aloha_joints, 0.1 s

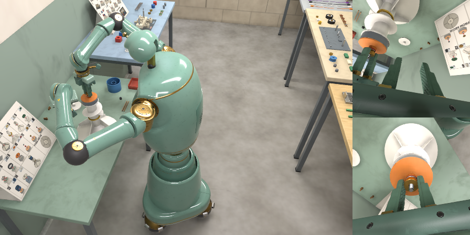R joints 138 8 -116 94 151 -84 34, 462 3 1015, 0 1 -100, -88 47 0, 23. L joints 114 62 -82 122 120 -74 29, 493 163 1073, 37 -52 -77, 81 58 0, 36. Torso joints 247. Base. Camera -220 1119 1992, 13 -72 -69, -98 -19 0
[1.990, 1.084, -1.439, 2.134, 2.097, -1.296, 0.511, 0.33, 2.413, 0.132, -2.023, 1.646, 2.635, -1.463, 0.591, 0.21, 0.247, 0.000, 0.000, 0.000]

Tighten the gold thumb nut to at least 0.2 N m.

[1.982, 1.084, -1.442, 2.134, 2.089, -1.290, 0.507, 0.33, 2.401, 0.133, -2.022, 1.649, 2.623, -1.460, 0.859, 0.00, 0.250, 0.000, 0.000, 0.000]
